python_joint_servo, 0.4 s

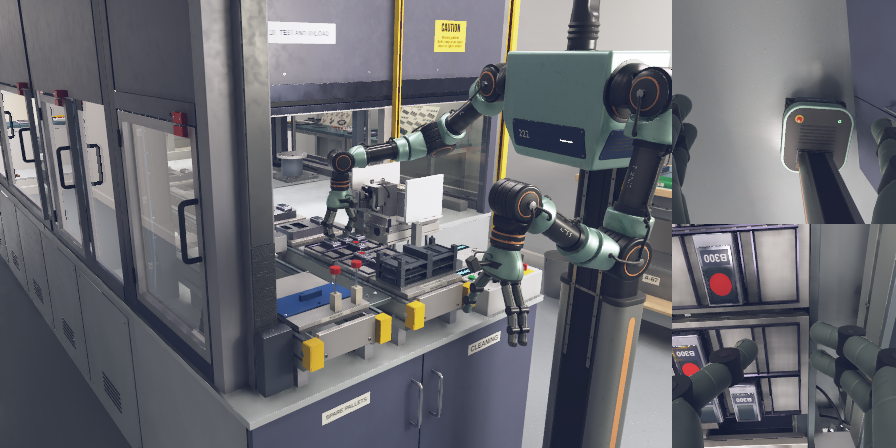R joints -3 56 82 56 -82 -22, 399 -564 245, 0 0 -100, 97 26 0, 38, tips 0 -28 145, 12 27 146, -12 27 146. L joints 2 -2 120 -3 -114 89, 428 229 310, 13 1 -99, 2 -100 0, 126, tips 0 75 145, 12 -74 147, -12 -74 147. Torso joints 931. Base. Camera 1082 1028 798, -37 -88 -29, -92 39 0
right.servo_j([-0.052, 0.970, 1.434, 0.981, -1.437, -0.379])
right.gripper.move(0.038)
right.move_thumb(0.000, -0.028, 0.145)
right.move_index(0.012, 0.027, 0.146)
right.move_middle(-0.012, 0.027, 0.146)
left.servo_j([0.038, -0.042, 2.092, -0.051, -1.997, 1.561])
left.gripper.move(0.126)
left.move_thumb(0.000, 0.075, 0.145)
left.move_index(0.012, -0.074, 0.147)
left.move_middle(-0.012, -0.074, 0.147)
torso.move(0.931)
base.move(0.000, 0.000, 0.000)

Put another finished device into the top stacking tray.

right.servo_j([-0.125, 1.079, 1.175, 1.160, -1.267, -0.629])
left.servo_j([0.040, -0.041, 2.089, -0.051, -1.997, 1.561])
